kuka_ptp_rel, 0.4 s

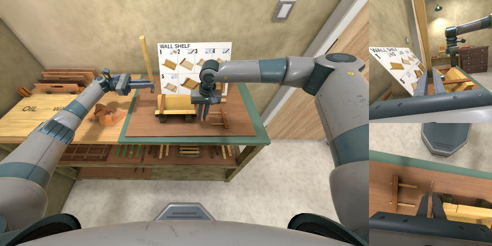R joints 89 28 -99 103 -94 80 -105, 582 -91 62, 0 1 -100, -2 100 1, 13. L joints 54 35 -47 56 -35 77 -92, 730 173 164, 5 -100 0, -100 -5 0, 15. Torso joints 681. Base. Head 0 52. Camera 132 1 599, 61 0 -79, 0 -100 0

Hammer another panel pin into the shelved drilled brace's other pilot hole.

R: PTP_REL {A1 -1.36, A2 -0.43, A3 -0.58, A4 -0.90, A5 -1.10, A6 -0.78, A7 -0.28}
R: GRIP(14.6)
L: GRIP(0.0)
